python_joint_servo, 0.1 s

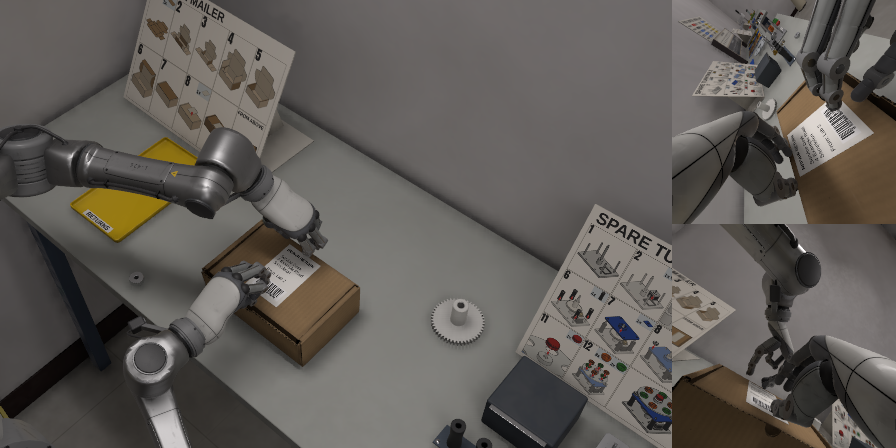R joints 15 14 -57 109 -64 -69 78, 563 -12 114, 79 0 -61, 61 -7 79, 20, tips 15 30 134, 26 67 136, 6 66 136, -11 43 71. L joints 60 34 -60 98 58 -60 -16, 691 8 99, 31 12 -94, -16 98 7, 31, tips 15 -27 134, 26 -75 136, 6 -73 135, -11 -43 71. Torso joints 763. Base. Camera 61 -630 1202, 49 42 -76, 65 -76 0
right.servo_j([0.258, 0.238, -1.003, 1.901, -1.111, -1.208, 1.362])
right.gripper.move(0.020)
right.move_thumb(0.015, 0.030, 0.134)
right.move_index(0.026, 0.067, 0.136)
right.move_middle(0.006, 0.066, 0.136)
right.move_ring(-0.011, 0.043, 0.071)
left.servo_j([1.051, 0.592, -1.048, 1.710, 1.021, -1.048, -0.273])
left.gripper.move(0.031)
left.move_thumb(0.015, -0.027, 0.134)
left.move_index(0.026, -0.075, 0.136)
left.move_middle(0.006, -0.073, 0.135)
left.move_ring(-0.011, -0.043, 0.071)
torso.move(0.763)
base.move(0.000, 0.000, 0.000)

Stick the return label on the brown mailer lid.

right.servo_j([0.232, 0.237, -1.024, 1.960, -1.124, -1.239, 1.321])
right.gripper.move(0.017)
right.move_thumb(0.016, 0.033, 0.134)
right.move_index(0.025, 0.066, 0.136)
right.move_ring(-0.011, 0.044, 0.071)
left.servo_j([1.050, 0.587, -1.055, 1.698, 1.016, -1.049, -0.276])
left.gripper.move(0.034)
left.move_index(0.026, -0.081, 0.137)
left.move_ring(-0.011, -0.044, 0.071)
torso.move(0.762)
